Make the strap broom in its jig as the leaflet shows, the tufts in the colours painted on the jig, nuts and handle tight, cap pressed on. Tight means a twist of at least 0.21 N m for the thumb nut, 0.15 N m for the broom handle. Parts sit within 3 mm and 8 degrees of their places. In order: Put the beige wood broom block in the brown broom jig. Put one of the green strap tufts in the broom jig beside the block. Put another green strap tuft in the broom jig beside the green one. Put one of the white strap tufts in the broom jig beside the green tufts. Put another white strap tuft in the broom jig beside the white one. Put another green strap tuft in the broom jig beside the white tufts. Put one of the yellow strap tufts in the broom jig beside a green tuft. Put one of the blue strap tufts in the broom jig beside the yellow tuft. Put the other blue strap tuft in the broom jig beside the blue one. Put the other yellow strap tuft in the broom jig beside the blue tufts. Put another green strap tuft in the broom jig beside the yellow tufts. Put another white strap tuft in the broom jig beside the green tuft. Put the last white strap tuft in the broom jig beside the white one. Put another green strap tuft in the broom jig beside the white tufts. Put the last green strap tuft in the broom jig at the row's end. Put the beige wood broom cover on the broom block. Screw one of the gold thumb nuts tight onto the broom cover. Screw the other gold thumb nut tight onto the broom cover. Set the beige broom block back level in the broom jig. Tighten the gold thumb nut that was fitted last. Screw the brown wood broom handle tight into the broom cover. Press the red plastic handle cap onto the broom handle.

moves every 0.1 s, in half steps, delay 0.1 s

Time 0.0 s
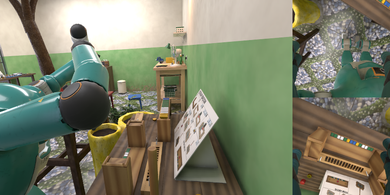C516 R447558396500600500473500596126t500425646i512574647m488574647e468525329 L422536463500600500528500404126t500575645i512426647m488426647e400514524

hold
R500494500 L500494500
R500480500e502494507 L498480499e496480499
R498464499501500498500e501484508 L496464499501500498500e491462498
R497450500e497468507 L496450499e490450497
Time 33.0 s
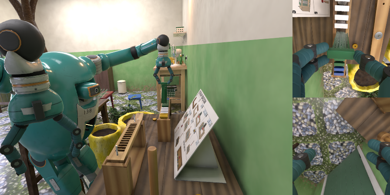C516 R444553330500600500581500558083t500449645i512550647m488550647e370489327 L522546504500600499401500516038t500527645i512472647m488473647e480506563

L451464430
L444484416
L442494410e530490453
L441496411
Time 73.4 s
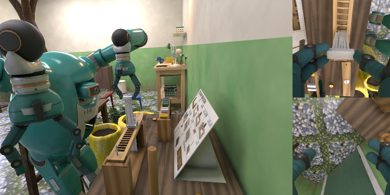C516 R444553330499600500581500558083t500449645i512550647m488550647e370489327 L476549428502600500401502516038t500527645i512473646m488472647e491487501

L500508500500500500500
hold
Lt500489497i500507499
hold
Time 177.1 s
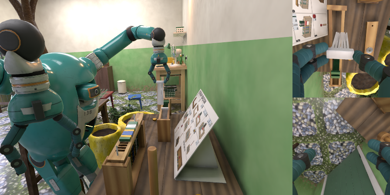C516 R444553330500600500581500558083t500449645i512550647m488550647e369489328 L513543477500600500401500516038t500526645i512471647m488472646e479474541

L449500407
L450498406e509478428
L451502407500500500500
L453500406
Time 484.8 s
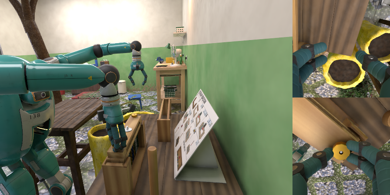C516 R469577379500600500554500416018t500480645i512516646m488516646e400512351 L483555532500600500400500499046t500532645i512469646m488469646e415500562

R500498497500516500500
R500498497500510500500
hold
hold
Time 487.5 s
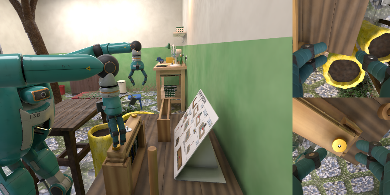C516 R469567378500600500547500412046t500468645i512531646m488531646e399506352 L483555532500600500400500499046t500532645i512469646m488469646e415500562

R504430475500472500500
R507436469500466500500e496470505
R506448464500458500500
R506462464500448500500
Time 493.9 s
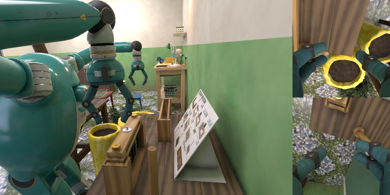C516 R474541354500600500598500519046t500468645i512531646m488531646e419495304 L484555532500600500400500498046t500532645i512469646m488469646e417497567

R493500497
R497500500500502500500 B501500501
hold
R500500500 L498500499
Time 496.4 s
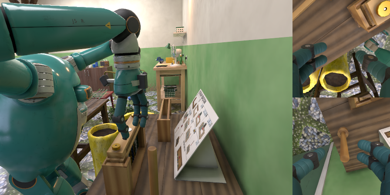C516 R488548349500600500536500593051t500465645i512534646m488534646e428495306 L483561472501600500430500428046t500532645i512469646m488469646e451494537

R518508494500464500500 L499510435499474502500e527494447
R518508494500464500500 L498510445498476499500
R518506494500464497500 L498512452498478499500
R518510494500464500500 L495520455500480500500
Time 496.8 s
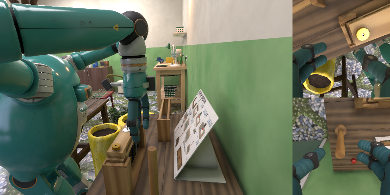C516 R492549348500600500510500599051t500465645i512534646m488534646e430495307 L482563458500600500445500416046t500532645i512469646m488469646e456493526

R518508494500464500500 L494518459500482500500
R518508494500464500500 L495518465500484500500
R518506494498464499500 L496516473500488500500
R519506495498466499500 L498510480498490499500
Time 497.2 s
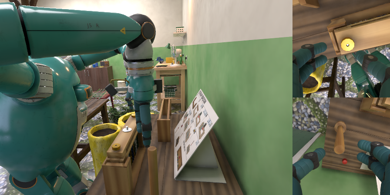C516 R496551346500600500483500599051t500465645i512534646m488534646e433495307 L481567450500600500457500410046t500532645i512469646m488469646e459495519

R515506497500472500500 L499504489
R510504498500480500500
R505502497500490500500
hold
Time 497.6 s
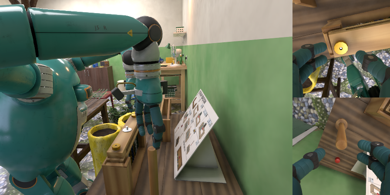C516 R499552345500600499465501594051t500465645i512534646m488534646e434495308 L481568448501600499460500408046t500532645i512469646m488469646e460495519

hold
hold
L499508502500498500500t500498500i500501500m500501500
L497514500500496500500t500493499i500506499m500505499
L494518501502496501500t500497500i500502500m500502500
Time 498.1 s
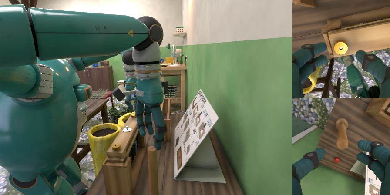C516 R499552345500600500465501594051t500465645i512534646m488534646e434495308 L481569448501600499460500408046t500532645i512469646m488469646e460495519

L494520501500496500500t500501500i500500501m500500501
L497520500500494500500i500498501
L499518502t500503501
L499514502500498500500
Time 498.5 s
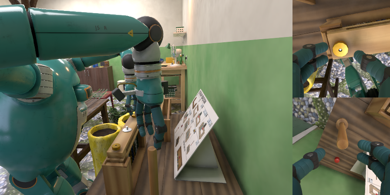C516 R499552345500600500465501594051t500465645i512534646m488534646e434495308 L480573448500600500463500407042t500530645i512471647m488470647e460497519

L500510503
L502508501
L502508501
L500508500
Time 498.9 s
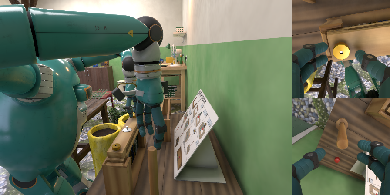C516 R499552345500600500465501594051t500465645i512534646m488534646e434495308 L480575448500600500464500407044t500531646i512471647m488470647e461499519

L500506500
hold
hold
L500500500
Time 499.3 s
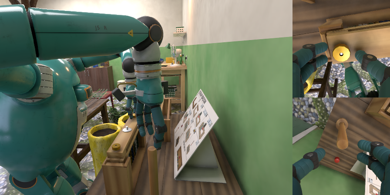C516 R499552345500600500465501594051t500465645i512534646m488534646e434495308 L480577448500600500464500407044t500531646i512471647m488470647e461499519

hold
hold
L500502497
hold
hold
L500502500
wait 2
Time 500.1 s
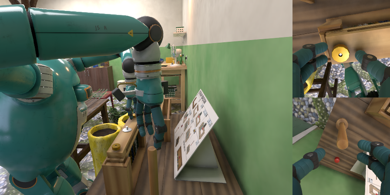C516 R499552345500600500465501594051t500465645i512534646m488534646e434495308 L480577448500600500464500407044t500531646i512471647m488470647e461500518

hold
Lt500494500i500506500m500506500
hold
Lt500494500m500506500
Lt500494500i500506500m500506500
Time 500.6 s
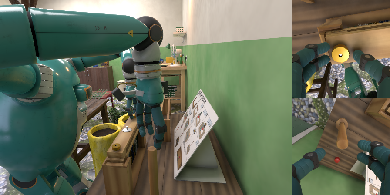C516 R499552345500600500465501594051t500465645i512534646m488534646e434495308 L480577448500600500464500407035t500527646i512475647m488474647e461500518

Lt500494500i500506500m500506500
Lt500494500i500506500m500506500
Lt500494500i500506500m500506500
Lt500499500i500501500m500506500
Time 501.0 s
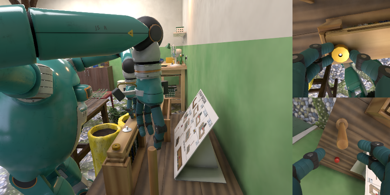C516 R499552345500600500465501594051t500465645i512534646m488534646e434495308 L480577448500600500464500407023t500521646i512480647m488480647e461500518

Lt500492497i500506498m500506498
Lt500479490i500516493m500515493
Lt500467482i500525488m500524488
Lt500465480i500527487m500527487
hold
L500500500500502500500t500467481
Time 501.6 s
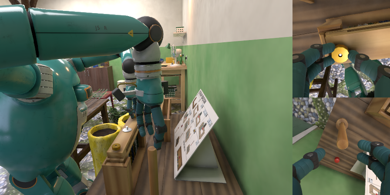C516 R499552345500600500465501594051t500465645i512534646m488534646e434496308 L480577448500600500464500407019t500519645i512483646m488483646e461500518

L502500501500508500500
L502500501500514500500
L500500500500520500500
L500500500500524500500
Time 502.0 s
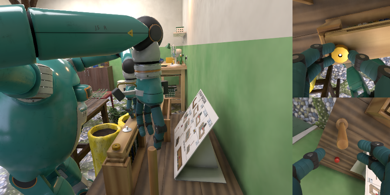C516 R499552345500600500465501594051t500465645i512534646m488534646e434495308 L479577448500600500458500409019t500518645i512482646m488483646e461500518

L500500500500526500500
L500500500500524500500
L500500500500520500500e499496502
L500500500500514500500
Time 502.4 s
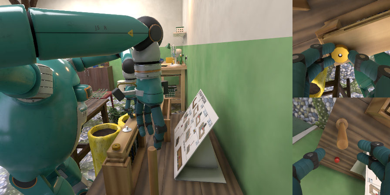C516 R499552345500600500465501594051t500465645i512534646m488534646e434495308 L479577448500600500444500417019t500518645i512482646m488483646e461500518

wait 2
Lt500474488i500521492m500520492
Lt500491497i500507498m500507498
Lt500501500i500499500m500499500
Lt500502500i500498500m500498500
Lt500503500i500497500m500497500
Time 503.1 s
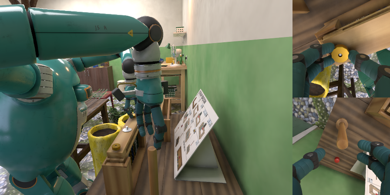C516 R499552345500600500465501594051t500465645i512534646m488534646e434495308 L479577448500600500441500419021t500520645i512481647m488482647e461500518

Lt500503500i500497500m500496500
Lt500512500i500489500m500487500
Lt500510500i500491500
Lt500507500m500492500
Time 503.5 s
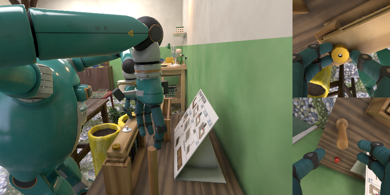C516 R499552345500600500465501594051t500465645i512534646m488534646e434495308 L479577448500600500440500420031t500525645i512476647m488477647e461500518

hold
hold
hold
R500506500 L499490502
R499512502 L499480502
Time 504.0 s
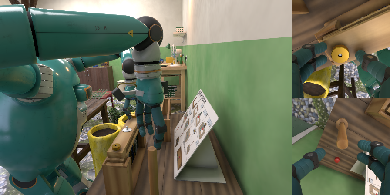C516 R499552345500600500465501594051t500465645i512534646m488534646e434496308 L479577448500600500440500420045t500532645i512470647m488469647e461500518

R499516502 L500468500
R499518502 L500462503
R499520502 L502456514500502500500
R499518502 L499454527500504500500
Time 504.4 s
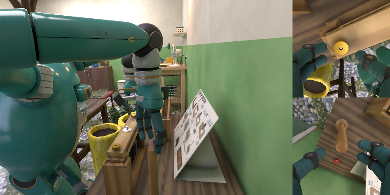C516 R499556346500600500465500594051t500465645i512534646m488534646e434496308 L479569449500600500440500420045t500532645i512470647m488469647e460496520

R502518501 L500452548500506500500
R502520501 L501452565500508500500
R500522500 L500458577500510500500
R500522500 L499466581500510500500e457484566
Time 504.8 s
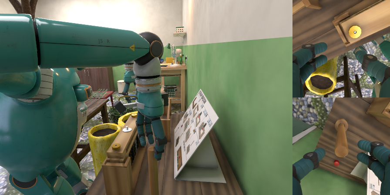C516 R499560346500600500465501594051t500465645i512534646m488534646e435496308 L480560460501600500436500423045t500532645i512470647m488469647e455492528

R500522500 L501478585502514501500
R500522500 L502488587502518501500
R501520498 L505494586500520500500
R500522500 L507498587500518500500
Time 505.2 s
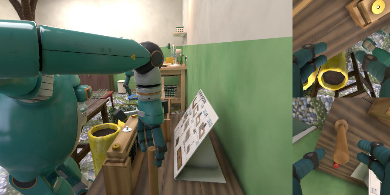C516 R499565346500600499465501594051t500465645i512534646m488534646e435497308 L480555481501600499426500432045t500532645i512470647m488469647e444492546

R502520501 L504500588502518501500e451506551
R500518500 L504500591502518501500
L504500588500518500500
L502504587500518500500
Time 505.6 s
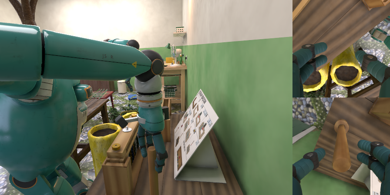C516 R499569346500600500465500594051t500465645i512534646m488534646e436497308 L481555500500600499418500443045t500532645i512470647m488469647e433494557

L501502588500518500500
L501502588502516501500
L501500588503516500500e453500526
L502498584501518498500
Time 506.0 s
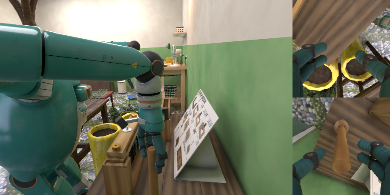C516 R499569346500600500465500594051t500465645i512534646m488534646e436497308 L482556519500600500411500454045t500532645i512470647m488469647e423496564

L503496577500516500500
L502500568500512500500
L502498548500510500500
L500498528
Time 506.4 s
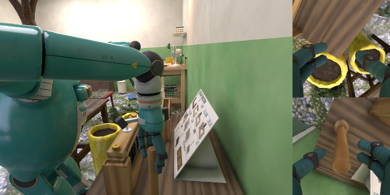C516 R499569346500600500465501594051t500465645i512534646m488534646e436497308 L482555533500600499407500463045t500532645i512470647m488469647e416497568

L500500513
hold
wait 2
Rt500505500i500496500m500495500
hold
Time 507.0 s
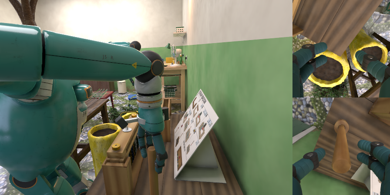C516 R499569346500600500465501594051t500465645i512534646m488534646e436497308 L482555535500600499407500463045t500532645i512470647m488469647e415497568

Ri500496500
Rt500505500i500496500m500495500
Rt500505500i500496500m500495500
Rt500505500i500496500
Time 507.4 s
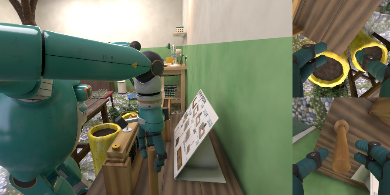C516 R499569346500600500465501594038t500472645i512529646m488527646e436497308 L482555534500600499407500463045t500532645i512470647m488469647e415497568

Rt500505500i500496500m500496500
Rt500505500i500496500m500496500
Rt500505500i500496500m500496500
Rt500505500i500496500m500496500
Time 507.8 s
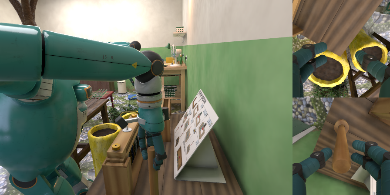C516 R499569346500600500465501594028t500478645i512524646m488522646e436497308 L482555534500600499407500463045t500532645i512470647m488469647e415497568

Rt500505500i500496500m500496500
Rt500505500i500496500m500496500
Rt500505500i500496500m500496500
Rt500505500i500496500m500496500
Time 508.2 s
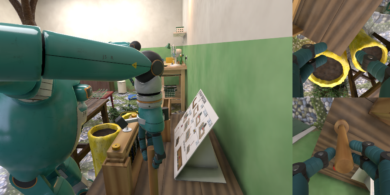C516 R499569346500600500465501594019t500483645i512520646m488519646e436497308 L482555534500600499407500463045t500532645i512470647m488469647e415497568

Rt500499500m500499500
Rt500505498m500497499
Rt500515494i500490497m500489496
Rt500524488i500484494m500483493
Rt500525487i500481492m500480492
Rt500524487i500480492m500479492
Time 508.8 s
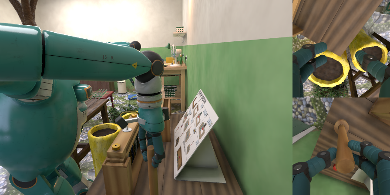C516 R499569346500600500465500594013t500487645i512518646m488517646e436497308 L482555534500600499407500463045t500532645i512470647m488469647e415497568

R500500500
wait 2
R500496500
R500492500
R500484500
R500478500
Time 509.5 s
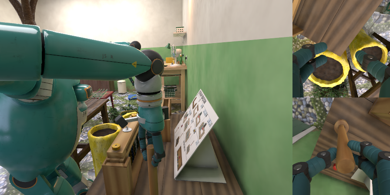C516 R499567346500600500465500594013t500487645i512518646m488516646e436497308 L482555534500600499407500463045t500532645i512470647m488469647e415497568

R500476500
R500474500
R499474502
R499474502
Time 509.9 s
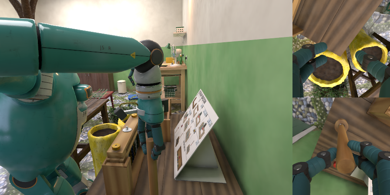C516 R499562346500600500465500594013t500487645i512518646m488516646e435496308 L482555534500600499407500463045t500532645i512470647m488469647e415497568

R500474500
R500474500
R500474500
R500476500
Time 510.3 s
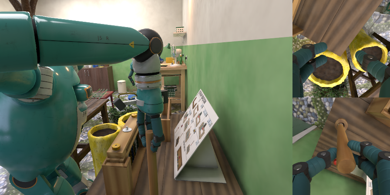C516 R499556346500600500465500594013t500487645i512518646m488516646e434496308 L482555534500600499407500463045t500532645i512470647m488469647e415497568

R500482500
R500488500
hold
hold
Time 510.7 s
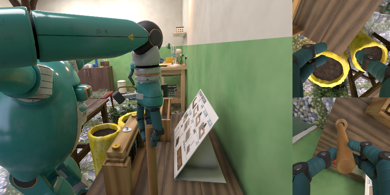C516 R499554346500600500465501594013t500487645i512518646m488516646e434495308 L482555534500600499407500463045t500532645i512470647m488469647e415497568

hold
R500494503502496501500
R500486503502494501500
R499474504500488500500
R495464506500480500500
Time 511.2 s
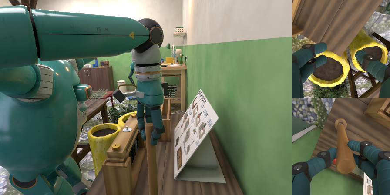C516 R499552346500600500462500592013t500487645i512518646m488516646e435495308 L482555534500600499407500463045t500532645i512470647m488469647e415497568

R494452508502474501500
R495440509502468501500
R497432513503464500500
R496430517503464500500
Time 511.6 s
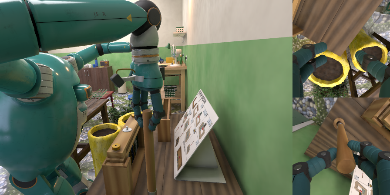C516 R498541348500600501443499582013t500487645i512518646m488516646e436494309 L482555534500600499407500463045t500532645i512470647m488469647e415497568

R494434523502466501500
R492442529502466501500
R492454532502466501500
R489464532500466500500
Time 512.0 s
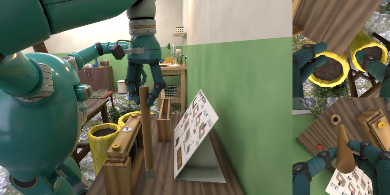C516 R497527353499600503424498565013t500487645i512518646m488516646e440493311 L482555534500600499407500463045t500532645i512470647m488469647e415497568

R488470537499466502500
R487474541499464502500
R487478548500464500500
R484480552500464500500
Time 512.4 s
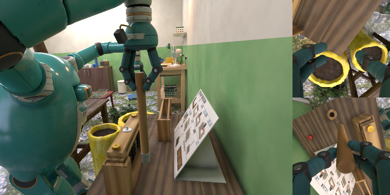C516 R494522360498600502411497546013t500487645i512518646m488516646e445493313 L482555534500600499407500463045t500532645i512470647m488469647e415497568

R483482553500464500500e527488521
R482482555502464501500
R482482555502464501500t500523489i500480492m500480491
R481482552500464500500
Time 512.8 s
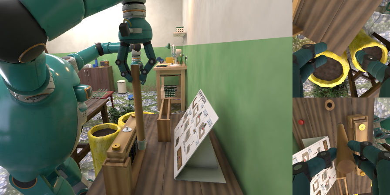C516 R491518372498600501402497521013t500487645i512518646m488516646e451490317 L482556534500600499407500463045t500532645i512470647m488469647e416497568

R481484552500464500500
R481486552502464501500 L500500500
R483488550500464500500
R485492547500464500500
